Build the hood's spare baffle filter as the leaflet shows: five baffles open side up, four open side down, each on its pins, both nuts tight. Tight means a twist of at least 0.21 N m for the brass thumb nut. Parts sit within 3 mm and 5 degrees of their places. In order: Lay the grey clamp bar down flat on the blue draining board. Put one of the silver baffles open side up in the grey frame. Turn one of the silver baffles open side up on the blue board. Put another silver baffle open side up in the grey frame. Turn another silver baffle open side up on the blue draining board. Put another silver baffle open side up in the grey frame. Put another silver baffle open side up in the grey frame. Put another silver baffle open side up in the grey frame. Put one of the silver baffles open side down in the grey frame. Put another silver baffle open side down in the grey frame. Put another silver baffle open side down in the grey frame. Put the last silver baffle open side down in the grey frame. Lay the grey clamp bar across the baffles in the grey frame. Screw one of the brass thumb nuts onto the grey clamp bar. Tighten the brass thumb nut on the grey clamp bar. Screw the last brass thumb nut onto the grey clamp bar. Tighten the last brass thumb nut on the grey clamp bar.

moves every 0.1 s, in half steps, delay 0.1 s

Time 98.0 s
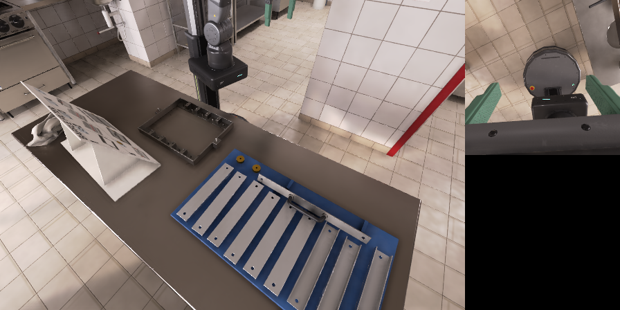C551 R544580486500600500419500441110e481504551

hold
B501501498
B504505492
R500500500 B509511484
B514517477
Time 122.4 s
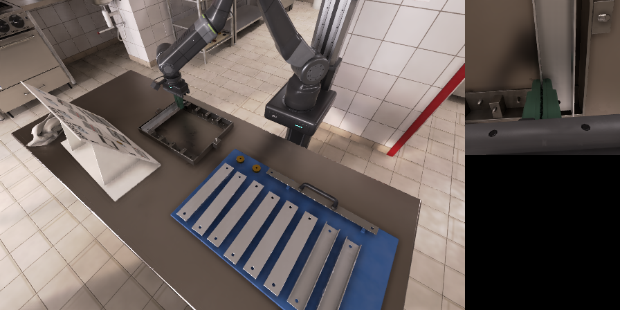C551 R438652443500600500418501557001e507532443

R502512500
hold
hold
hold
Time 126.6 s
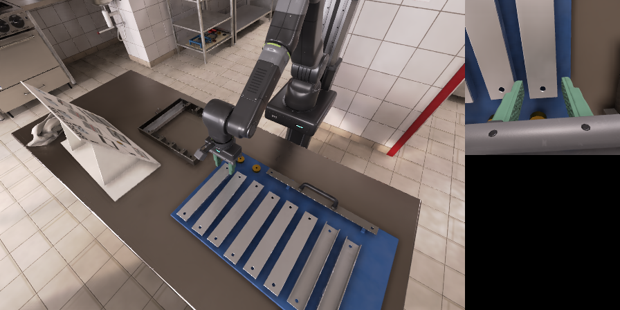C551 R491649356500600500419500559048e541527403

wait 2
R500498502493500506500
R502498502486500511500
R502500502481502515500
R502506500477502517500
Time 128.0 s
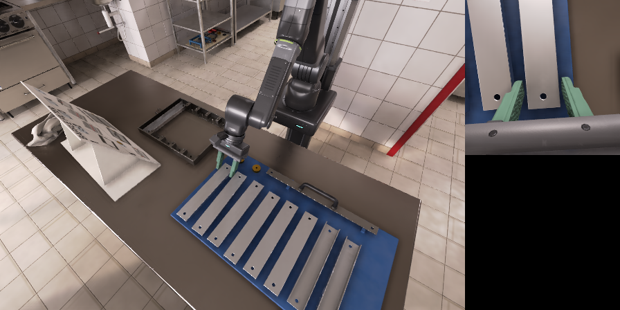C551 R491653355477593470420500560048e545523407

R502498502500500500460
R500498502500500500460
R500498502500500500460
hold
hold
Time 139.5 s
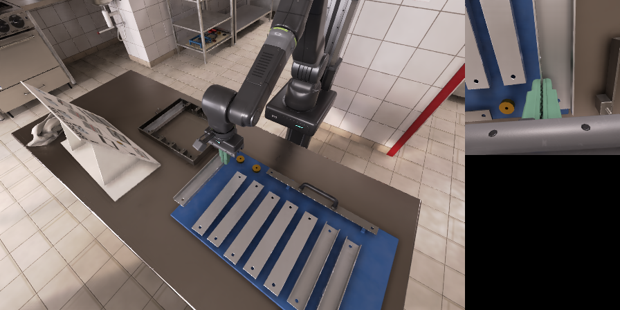C551 R490637358500600500419500559001e543522410

R450500599
R449500604500498502500
R450500605
R449500604
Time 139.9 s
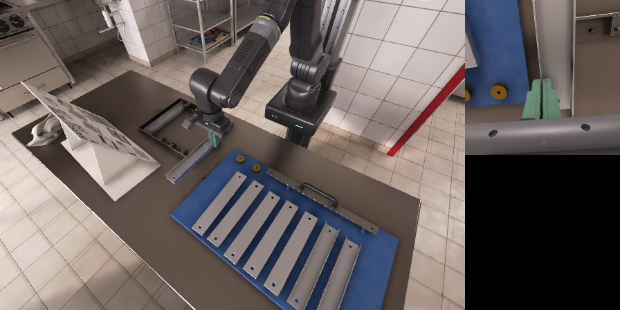C551 R480638379500600500419500558001e538519420

R450498599
R450498599
R449496602500498500500
R447496602
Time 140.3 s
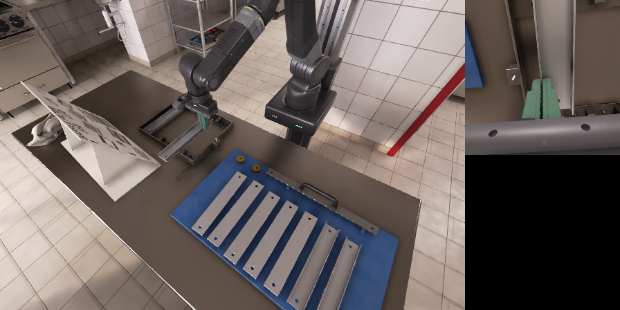C551 R468638401500600499419500558001e532518429

R447496604
R449498604
R450502599
R452510589502498502500
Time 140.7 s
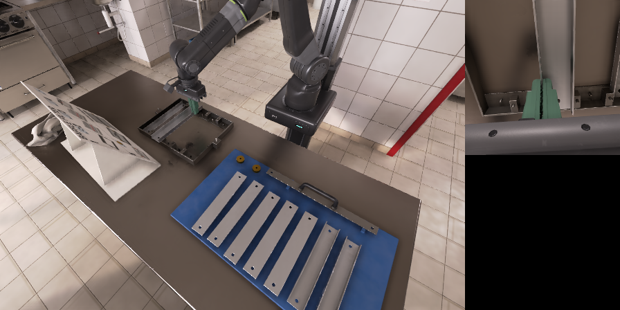C551 R457638423500600499418501558001e525520438

R465522565
R482530537
R495520515
hold
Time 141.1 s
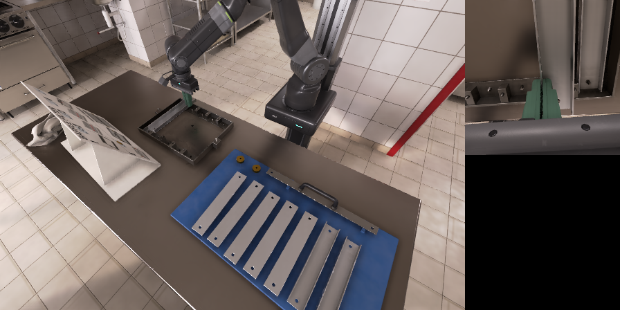C551 R450643435500600500418500557001e519523441

hold
R502498500
hold
hold
R503512497
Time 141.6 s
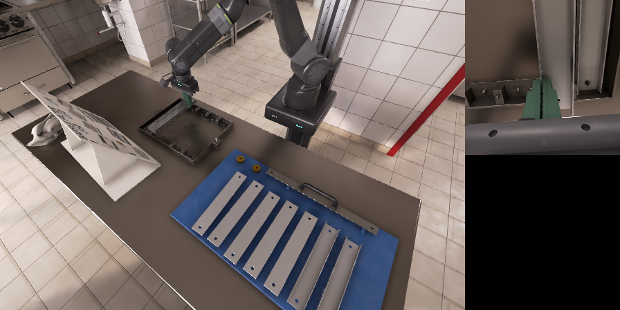C551 R450643436500600500418500557001e519523441

R505526495
R505534495
R504532499
R504526499
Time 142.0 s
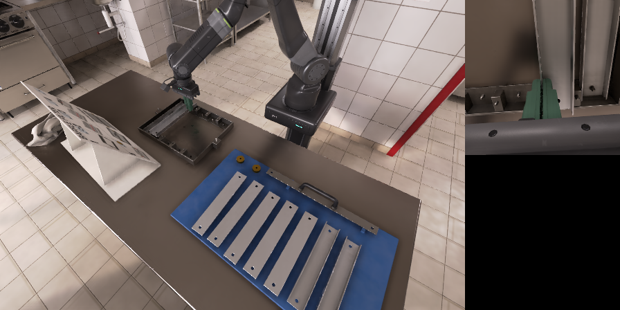C551 R450649435500600500418500557001e515526439

R504520501
R504516501
R502514502
hold
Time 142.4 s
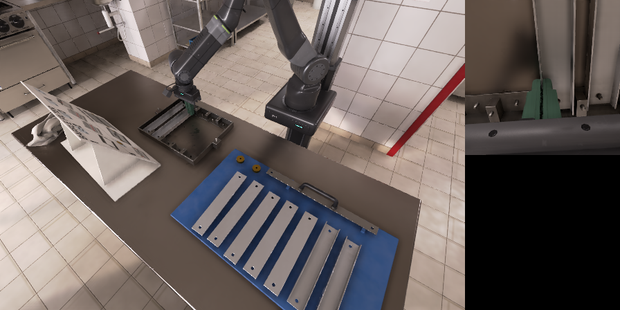C551 R450654435500600500418500557001e513527438

hold
R502500500
hold
R502500500500500500514
R502500500500500500509
hold
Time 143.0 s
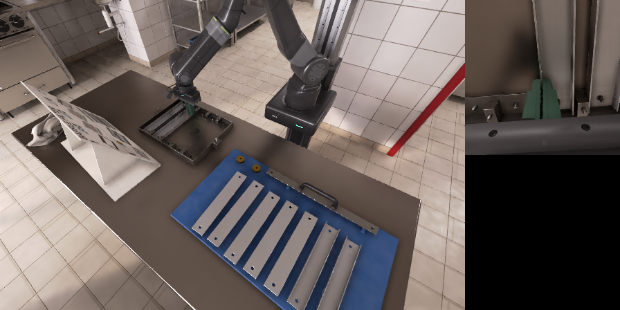C551 R450654435500600500418500557002e513528438

hold
hold
hold
R502486502
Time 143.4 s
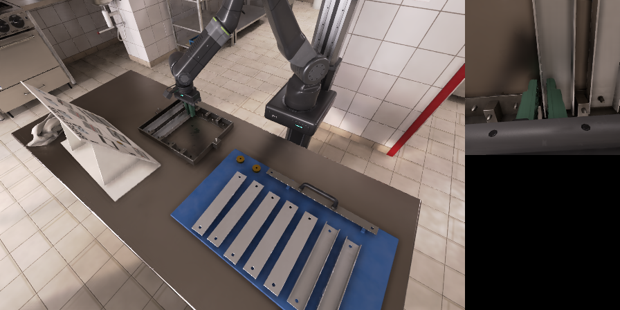C551 R450655435500600500418500557010e513528438

R502466500
R508442488
R518424471
R533428447500500500539
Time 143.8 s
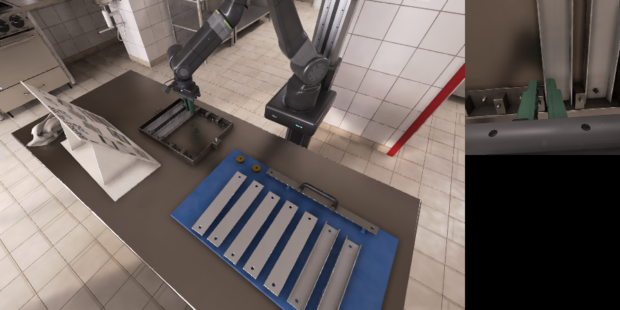C551 R452644432500600500418500557010e520522439

R549452424
R558476409
R563490404
R563496404
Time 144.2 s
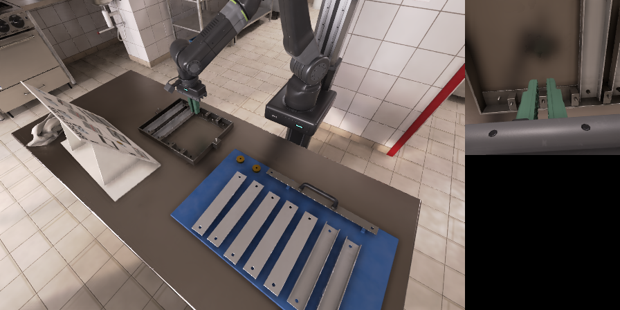C551 R463637414500600501418499557029e531518433

R563500404498498500500
R558500403
R556500403
R556500403
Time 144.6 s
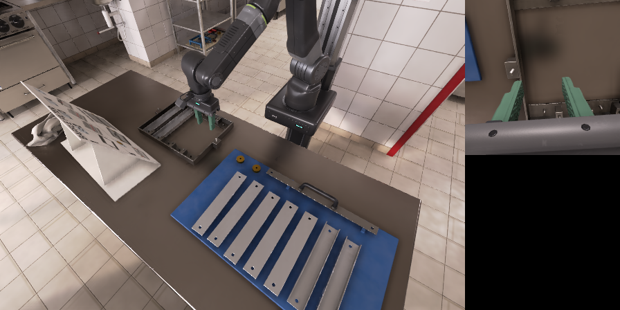C551 R475637392499600500417499556049e537518425

R559498405
R559498405
R561498404
R561500404
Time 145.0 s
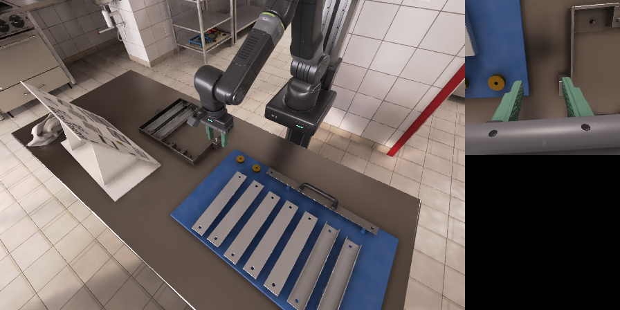C551 R488637372499600500417499556049e543519416

R562500402
R559514407
R552536419
R536548441
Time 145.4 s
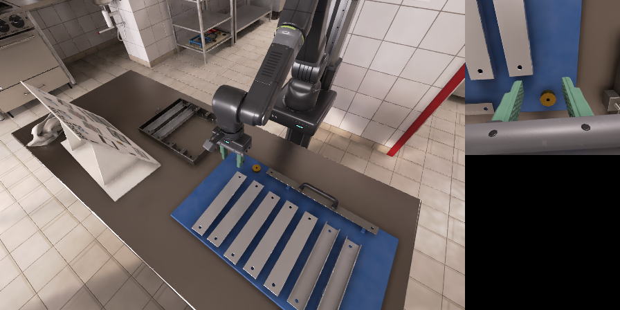C551 R500641352499600500417499556049e548523405

R523548466
R511534487
R504516499
hold
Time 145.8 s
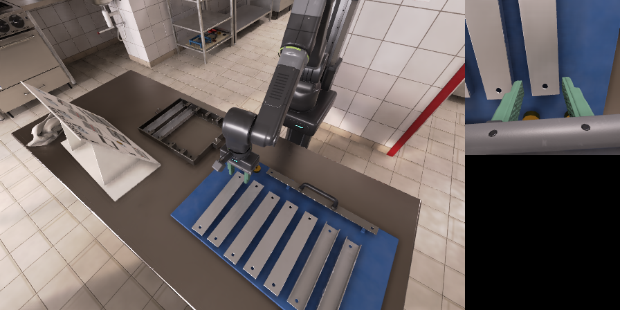C551 R503649347500600500417500556049e548527399

hold
R498500500493498504500
R496502501484498510500
R497504503479500515500
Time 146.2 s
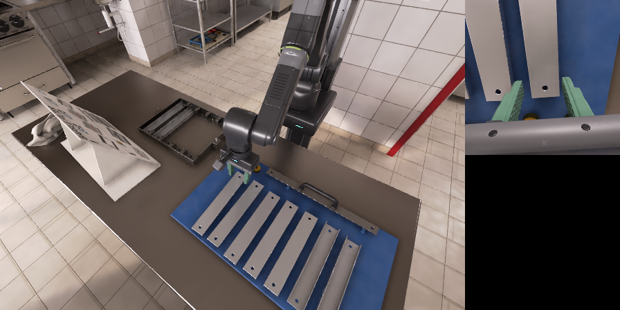C551 R503649347496600494417500555049e548526401

R496506501477500517500
R498512500475500518500
R498516500475500516500
R500514500477500515500
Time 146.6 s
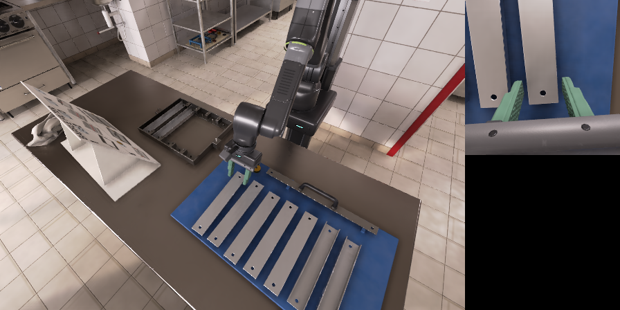C551 R502652346484596477417500556049e550524404

R500510500482500512500
R502506502489500507500
hold
hold
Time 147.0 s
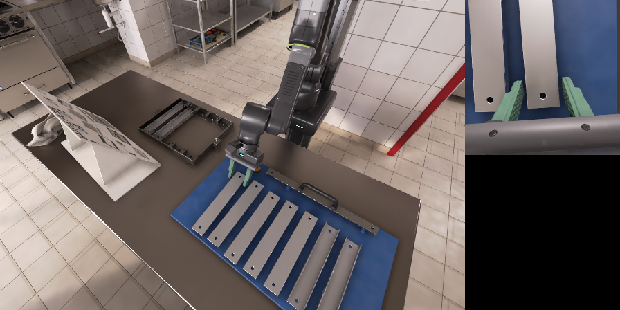C551 R502653346479593469417500556049e551523404

R500498500500500500460
R500498502500500500460
R500498502500500500460
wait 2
R500498502500500500490
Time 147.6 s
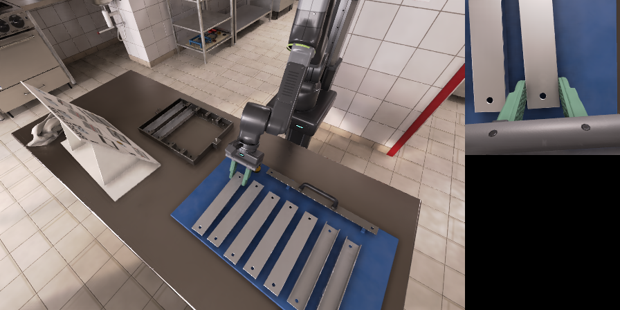C551 R502653346479593469417500556039e551523404

R500498502500500500490
R500498502500500500490
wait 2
R500478498500500500509
R497456497
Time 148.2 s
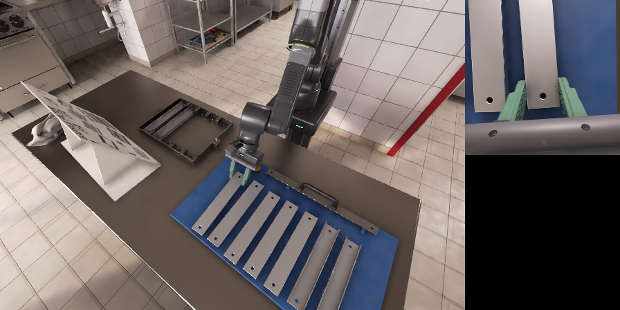C551 R502652346479593469417500556040e551523404

R497440495
R494434491
R486424483
R483416477502500500500
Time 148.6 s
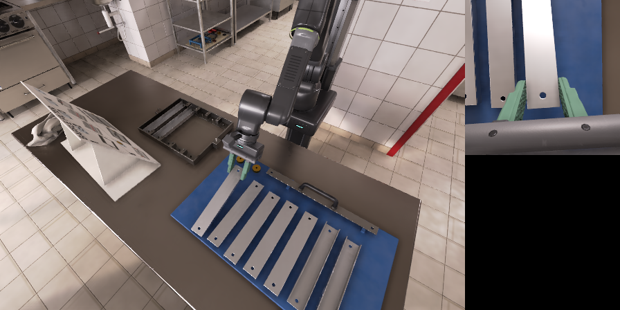C551 R500638343479593469417500556040e554518412

R483412477507500496500
R487408480512500491500
R491408486518500488500
R492406490523500485500
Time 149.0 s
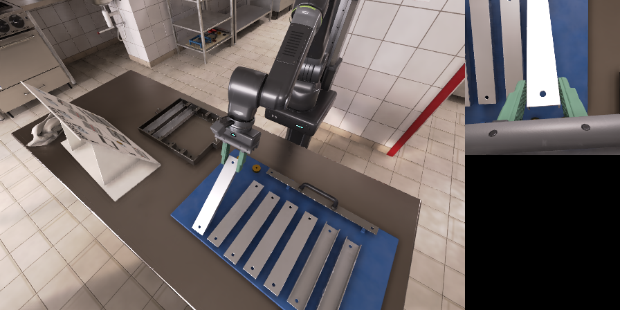C551 R497618339485596478417500556040e555516415

R492406492527500482500
R494410493529500481500
R497428497523500485500
R497448497516500488500
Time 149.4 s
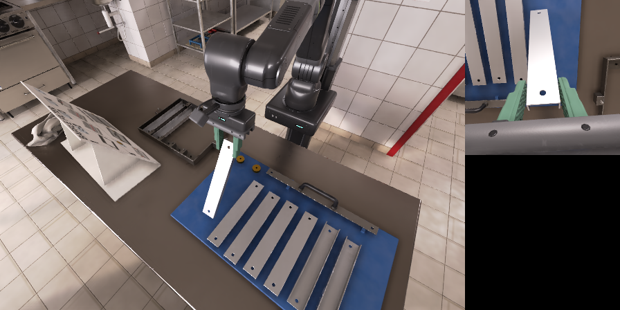C551 R496600337497600496417500555040e552519411

R498472500509500494500
hold
hold
hold
hold
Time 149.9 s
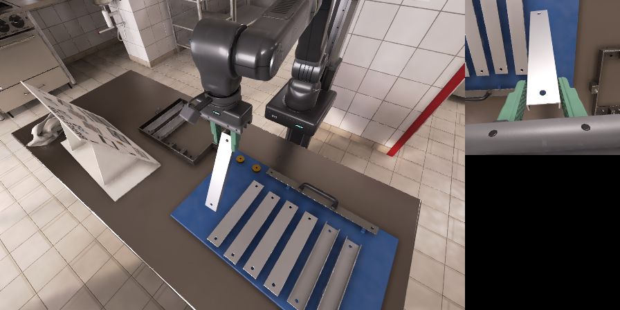C551 R495597337500600501417500555040e551520409

hold
R501486514505500497500
R500476529512502491500
R501478541518502488500
R500490547521502485500
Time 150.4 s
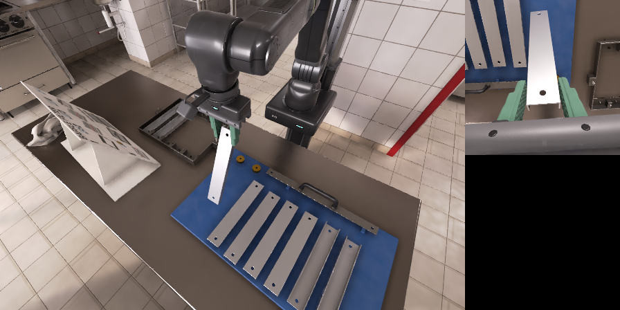C551 R495594342506599509417500556040e549521409

R501498551521502485500
R502502553521500485500
R502508553523500485500
R501512551523500485500
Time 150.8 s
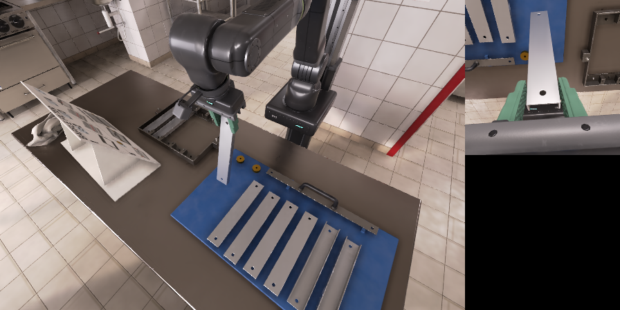C551 R495594353517595525418500557040e546523407

R502514545522500487500
R502510538518500488500
R503506524
hold
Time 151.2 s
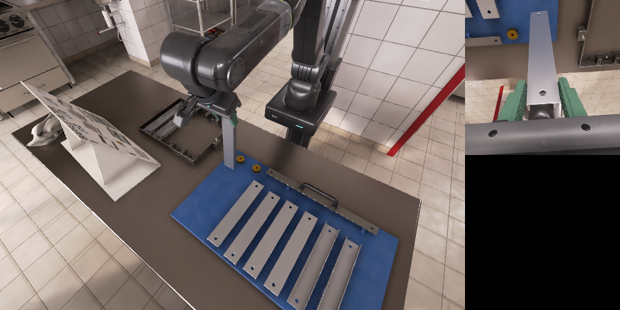C551 R495597360525590536418500557040e543525406

R502498502500500500500
hold
R500502500
R500514500
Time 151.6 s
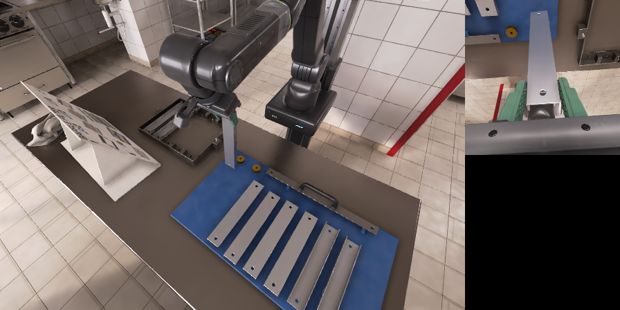C551 R495597360525590536418500557040e543525406

R497526497
R490526484
R480518467497500503500
R466510448491500506500
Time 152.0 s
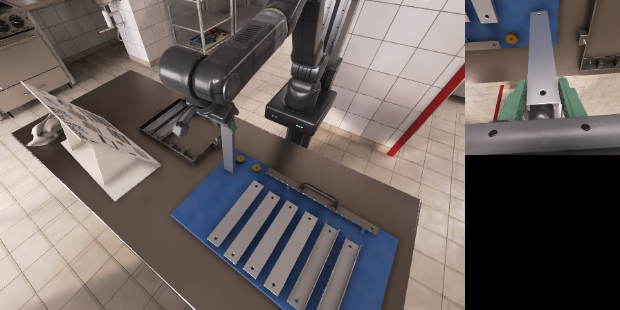C551 R493602356524590535418500557040e540528402

R452512433486500509500
R446518424486500509500
R446524424488500509500
R449532427488500509500
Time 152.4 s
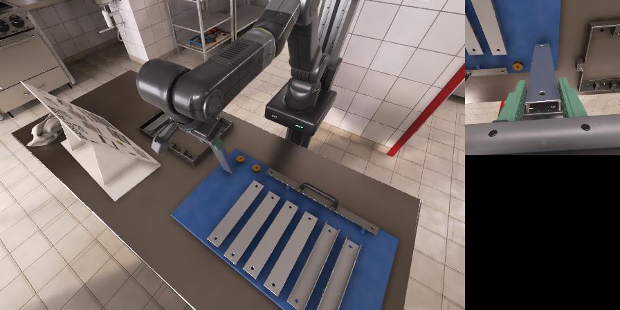C551 R482606341519594528418500557040e534540392

R452540431486500509500
R455550434488500509500
R458558440490500508500
R461566445489500507500
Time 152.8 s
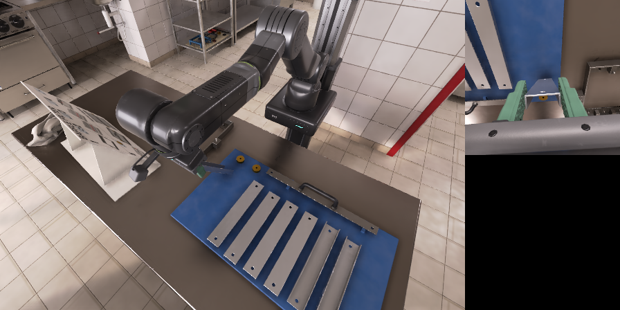C551 R472616326513597520418500557040e527555382

R465570453489500507500
R470576458488500509500
R475582461486500511500
R480586467484500512500
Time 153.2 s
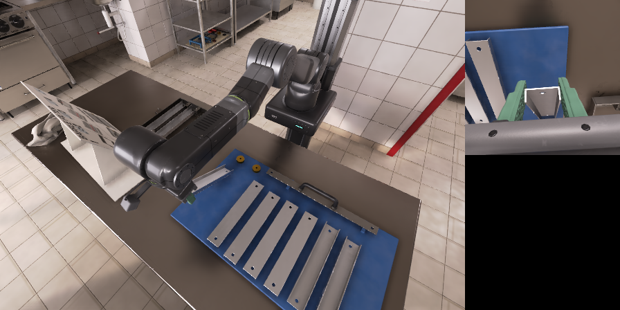C551 R465633316508599512418500557040e524568377

R484584473484500510500
R490570484486500509500
R494558491490500508500
R497548497491500506500
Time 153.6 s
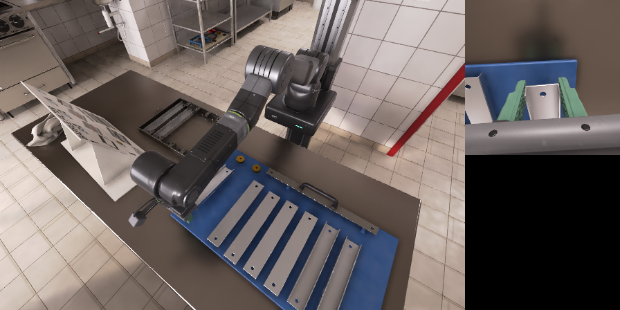C551 R462648312501600503418500557040e523569376

R500542500495500503500
R500524502
hold
R500498502498500500500
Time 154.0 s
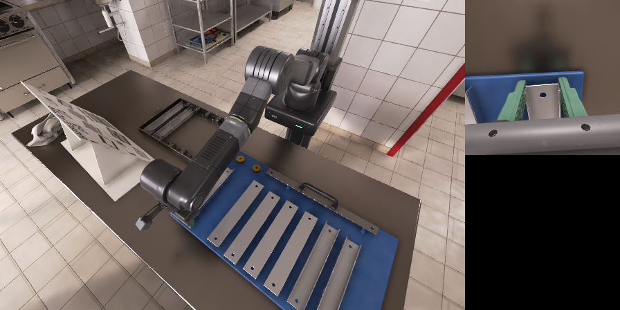C551 R462655312500600501418500557040e523570376

hold
hold
R502498502500500500514
R502498502500500500510
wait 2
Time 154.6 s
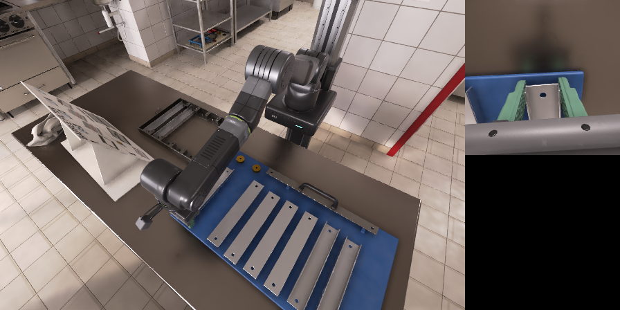C551 R462655312500600500418500557050e523569376

R500494502
R500478502
R506462507
R527462531
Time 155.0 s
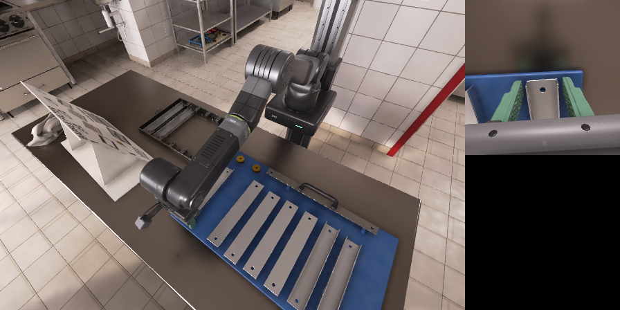C551 R462652312500600500418500557050e524567377

R547472555500500500464
R561482570
R566494577
R569500579
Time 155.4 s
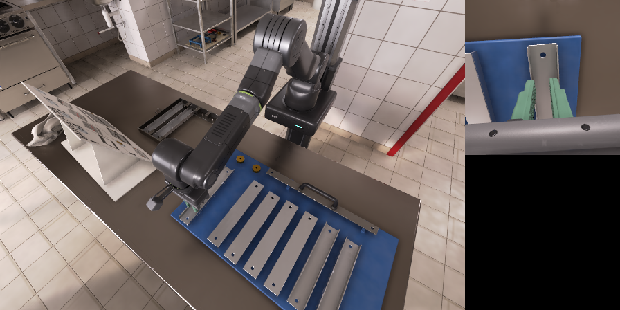C551 R472647324500600500418500557014e531547387

R571500578500500500500
R569498579
R562498574
R547504555
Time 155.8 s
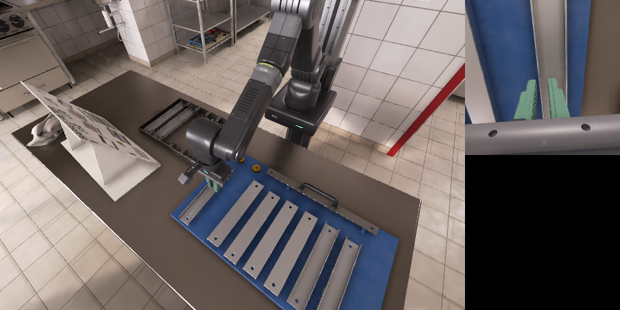C551 R487647340500600499418500557014e539533397

R530510534
R514508517
hold
hold
